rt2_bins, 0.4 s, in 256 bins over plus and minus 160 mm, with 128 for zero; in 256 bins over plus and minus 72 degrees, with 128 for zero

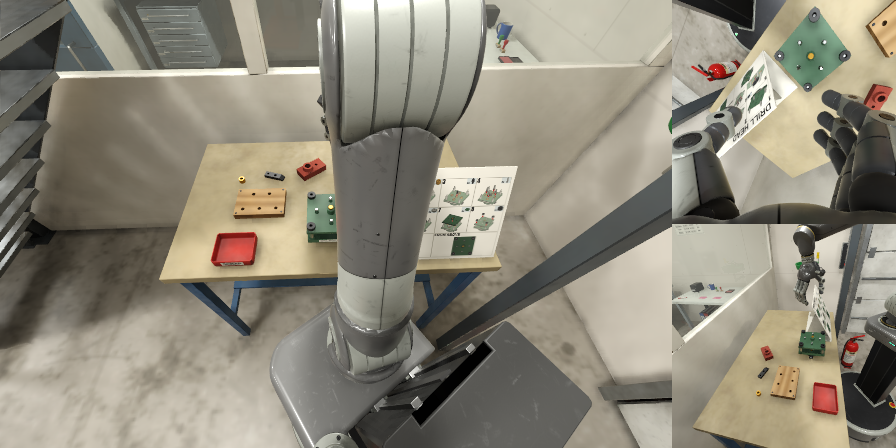R 419 -260 356, -17 -2 -99, 98 13 -17, 101, tips 0 -68 176, 30 56 178, 0 56 178, -30 56 178. Base. Head -36 55. Camera -2 114 795, 46 -34 -82, -59 -81 0

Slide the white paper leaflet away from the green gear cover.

0 113 95 116 127 136 105 141 128 138 128 128 117 128 128 117 128 128 117 128 128 128 128 128 128
